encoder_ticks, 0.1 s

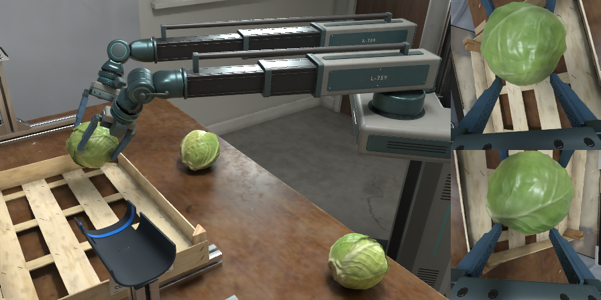R joints -25 222 237 26 -66 71, 881 319 164, 21 53 -82, 73 48 49, 80. L joints 22 109 169 16 -58 91, 818 418 165, 58 -2 -82, -73 -47 -50, 80. Torso joints 633. Camera 310 1359 752, 15 -86 -50, -98 -18 1
1765,222,237,2339,1302,2852,80,2297,109,169,2232,1386,3088,80,633

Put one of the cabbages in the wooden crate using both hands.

1760,224,237,2340,1301,2856,80,2293,109,169,2234,1381,3090,80,605
